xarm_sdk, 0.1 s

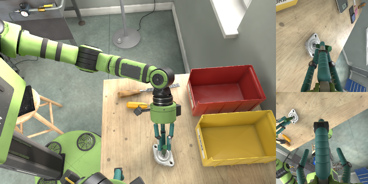R 457 -257 265, 0 0 -100, 0 -100 0, 102. L 580 -87 80, -2 -75 -66, -3 -66 75, 20. Camera 513 -251 743, -1 49 -87, 100 -6 -5
right.set_servo_cartesian([456.7, -256.8, 265.0, 180.0, 0.0, 0.0])
right.set_gripper_position(850)
left.set_servo_cartesian([580.2, -87.5, 79.5, 131.2, -0.4, -1.9])
left.set_gripper_position(164)

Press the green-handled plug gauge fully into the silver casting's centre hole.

right.set_servo_cartesian([456.9, -256.8, 264.9, 180.0, 0.0, 0.0])
left.set_servo_cartesian([579.9, -92.8, 78.5, 135.0, -0.5, -2.0])
left.set_gripper_position(0)
